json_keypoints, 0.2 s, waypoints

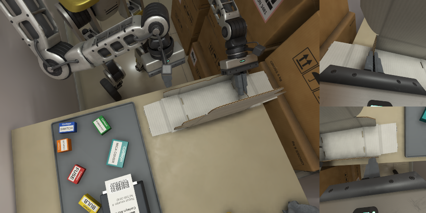R 455 -72 103, 36 -9 -93, -31 -95 -3, 0. L 638 121 43, 78 -37 -50, -42 -91 0, 2. Base. Camera 607 -250 642, -20 19 -96, 67 74 1
{"right": {"points": [411.6, -60.6, 214.2, 457.9, -62.0, 103.0, 451.6, -81.0, 102.4]}, "left": {"points": [544.0, 164.9, 103.9, 633.2, 110.9, 43.4, 642.6, 131.2, 43.3]}, "base": [0.0, 0.0, 0.000]}

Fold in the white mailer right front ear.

{"right": {"points": [398.9, -34.2, 195.1, 443.8, -43.0, 83.7, 435.6, -61.2, 83.6]}, "left": {"points": [544.2, 165.1, 103.1, 633.7, 112.0, 42.4, 642.1, 130.1, 42.3]}, "base": [-0.1, 0.0, 0.000]}
